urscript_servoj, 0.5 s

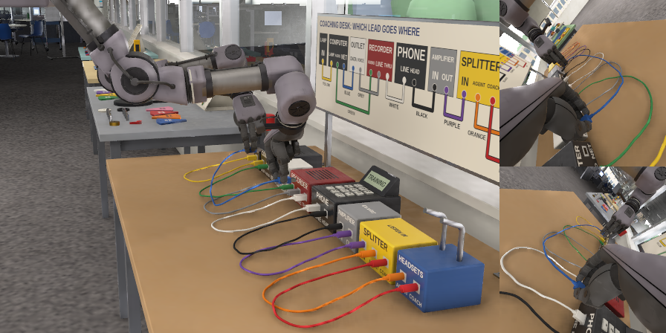R joints 30 -2 65 36 -94 -100, 547 -147 912, 14 3 -99, -20 98 0, 10, tips 15 33 124, 22 59 125, 5 59 125, -12 43 55, -28 40 51. L joints 17 -3 85 33 -90 -83, 512 151 912, 15 1 -99, -10 99 0, 10, tips 15 -34 124, 22 -59 126, 5 -59 125, -12 -43 55, -28 -40 51. Torso joints 603. Base. Camera 303 -1464 1291, 13 96 -26, 99 -13 0
servoj([0.5298, -0.0407, 1.1400, 0.6281, -1.6443, -1.7433]) # right
rq_move(227) # right
set_thumb([0.015, 0.033, 0.124]) # right
set_index([0.022, 0.059, 0.125]) # right
set_middle([0.005, 0.059, 0.125]) # right
set_ring([-0.012, 0.043, 0.055]) # right
set_little([-0.028, 0.040, 0.051]) # right
servoj([0.3029, -0.0495, 1.4830, 0.5782, -1.5634, -1.4482]) # left
rq_move(229) # left
set_thumb([0.015, -0.034, 0.124]) # left
set_index([0.022, -0.059, 0.126]) # left
set_middle([0.005, -0.059, 0.125]) # left
set_ring([-0.012, -0.043, 0.055]) # left
set_little([-0.028, -0.040, 0.051]) # left
set_torso([0.603])
set_base([0.000, 0.000, 0.0000])

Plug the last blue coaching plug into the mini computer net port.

rq_move(255) # right
set_thumb([0.018, 0.056, 0.116]) # right
set_index([0.021, 0.046, 0.120]) # right
set_middle([0.005, 0.049, 0.121]) # right
set_ring([-0.012, 0.044, 0.055]) # right
set_little([-0.027, 0.039, 0.051]) # right
servoj([0.3009, -0.0278, 1.3944, 0.6039, -1.4825, -1.5062]) # left
rq_move(255) # left
set_thumb([0.019, -0.065, 0.109]) # left
set_index([0.020, -0.041, 0.118]) # left
set_middle([0.005, -0.044, 0.117]) # left
set_little([-0.027, -0.040, 0.051]) # left
